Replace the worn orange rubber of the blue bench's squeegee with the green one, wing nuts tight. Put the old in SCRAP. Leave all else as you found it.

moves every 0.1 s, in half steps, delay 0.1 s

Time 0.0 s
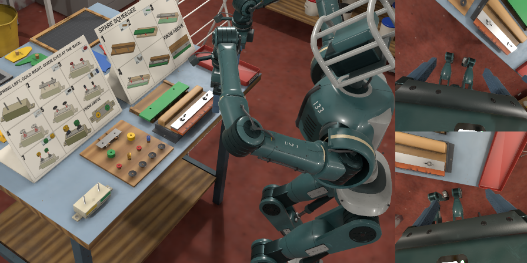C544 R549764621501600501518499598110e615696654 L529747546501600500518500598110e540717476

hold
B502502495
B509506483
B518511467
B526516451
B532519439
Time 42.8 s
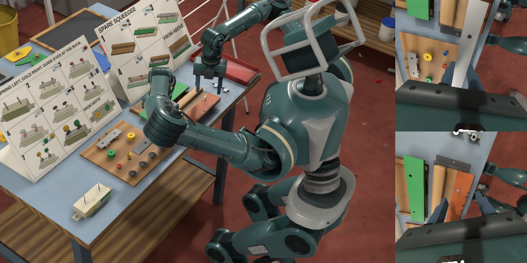C544 R520785593501600500595499470064e576724646 L480784539501600501583500444029e490714468

R444512418501560501500 L451502429e502558432
R454520432500550503500 L467502452e502542459
R472524459499530501500 L480502474e502524477
R491526484 L489502488
R498516496 L496502496499500501500
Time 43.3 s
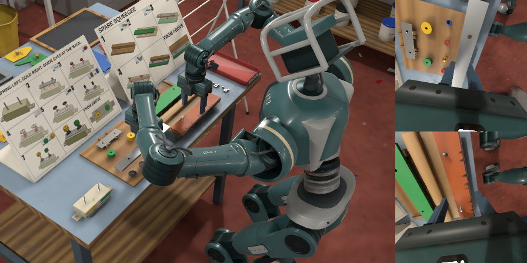C544 R511791581501600500582499443064e563724634 L473785529500600501583500444029e491724457

R500506500
hold
hold
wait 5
R501516501
R501532501
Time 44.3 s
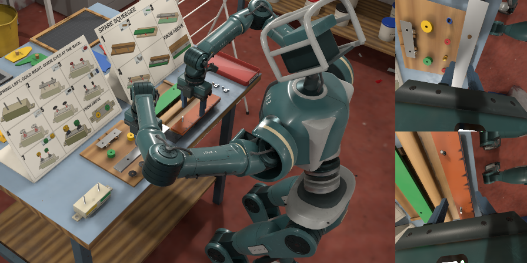C544 R511792581500600500582500443064e563725634 L473785529500600500583500444029e491724457

R501538501
R500534500 L500498500
R500522500
hold
hold
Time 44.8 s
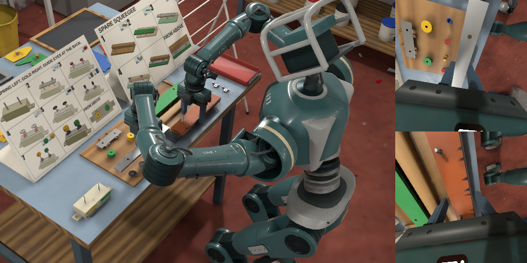C544 R512799581500600500582500443064e562728634 L473785529500600500583500444029e491724457

R500498500500500500460
R500498500500500500460
R500500500500500500460
R500500500500500500460
R500500500500500500490
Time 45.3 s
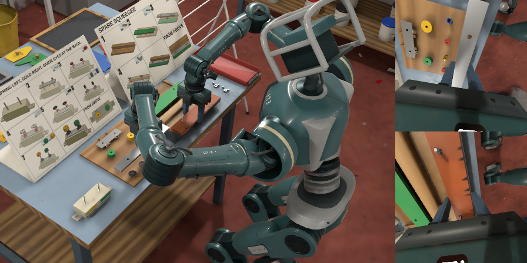C544 R512799581501600500582500443049e562728634 L473785529500600500583500444029e491724457

R500500500500500500490
R500500500500500500490
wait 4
R500488500
R500472500
R500456500500498500500
R504448504500494500500
R511454523500484500500
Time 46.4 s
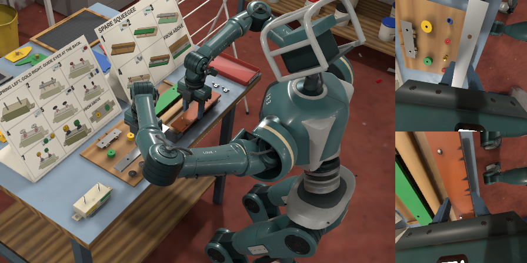C544 R512793581500600500583500444049e563725635 L473785529500600500583500444029e491724457

R523466550500474500500
R534480579500466500500e558496555
R544490598500462500500e575502564
R547498606500454500500e582512565
R550500609500446500500e586518560
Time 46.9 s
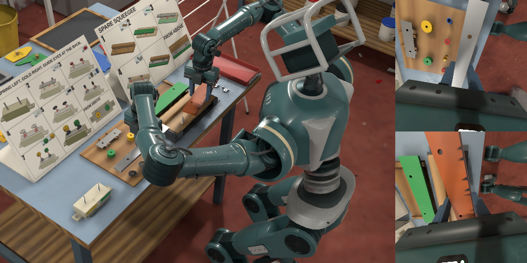C544 R521786602500600500597500474049e580725649 L473785529500600500583500444029e491724457

R550500609501440499500e587520553
R550500609501438499500e588522546
R550500609500436500500e587524537
R549500610501436501500e588522530
R550498609501438501500
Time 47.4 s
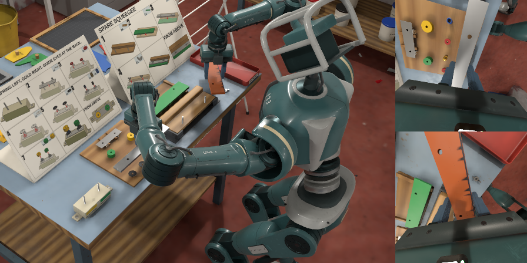C544 R534786631500600499595500530049e603731660 L473785529500600500583500444029e491724457

R549498608503438500500
R549502608501442499500
R546510605500446500500
R538528587500454500500
R531542565503460500500
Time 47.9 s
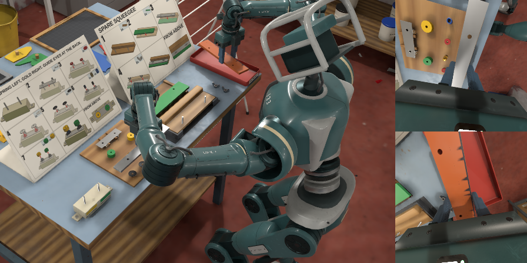C544 R546789658500600499569501573049e621737663 L473785529500600500583500444029e491724457

R516544536503470500500e518510500
R505534515501482501500
R499520504
R500512500500498500500
R501506499
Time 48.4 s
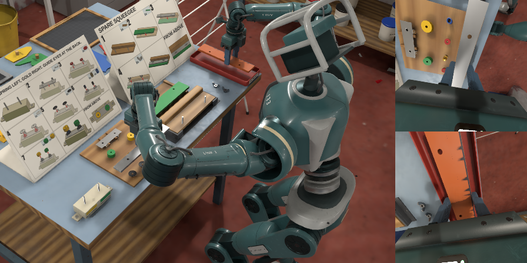C544 R548797663500600500557500582049e623740664 L473785529500600500583500444029e491724457

hold
hold
R497512497
R496526496
R497534497500498500500
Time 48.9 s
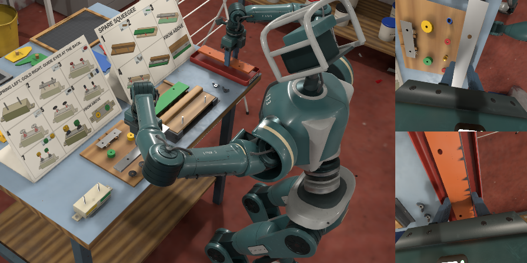C544 R548799663500600500557500582049e623741664 L473785529500600500583500444029e491724457

R499532499
R500524500
R500514500500500500514
R500506500500500500511
hold
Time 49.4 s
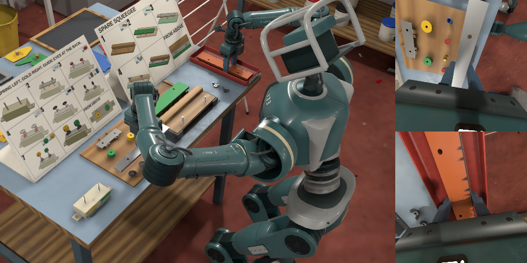C544 R548806662500600500556500583057e622742664 L473785529500600500583500444029e491724457

hold
hold
hold
R500486500
R499468499500502500512
R493446493500512500500
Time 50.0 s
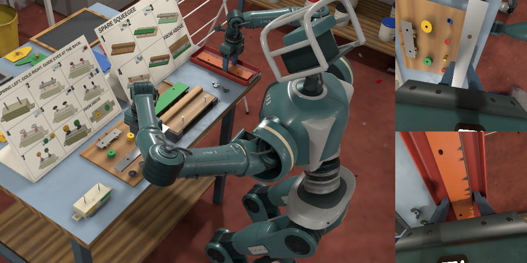C544 R548801662500600500557500582065e623742664 L473785529500600500583500444029e491724457

R483434483500524500500
R460442461500536500500
R434460439500548500500e433470494
R419482423500556500500e409474488
R410494415500562500500e397478480
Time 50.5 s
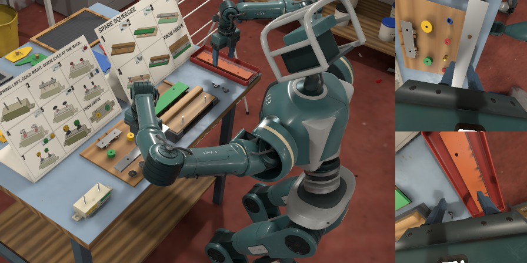C544 R535790651500600500582500557072e609735662 L473785529500600500583500444029e491724457

R409500413499566499500e395484474
R410500415499570499500e397484465
R410500415500572500500
R410500415500570500500
R410500412499568501500
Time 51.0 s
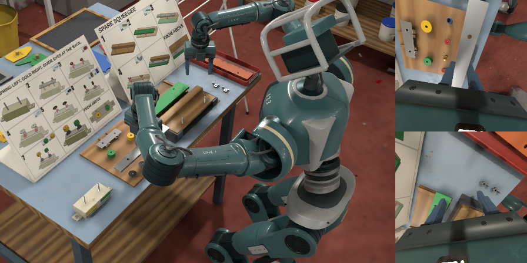C544 R511790628501600500600499498072e581731652 L473785529500600500583500444029e491724457

R410500415499564501500
R410502415500558500500
R412504416501550501500
R422518425501542501500
R437530441499532501500
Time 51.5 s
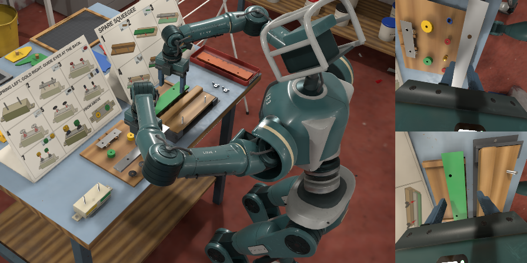C544 R488792605501600500586499450072e558733631 L473785529500600500583500444029e491724457

R463536467499518501500
R485532490
R499520501501500501500
hold
hold
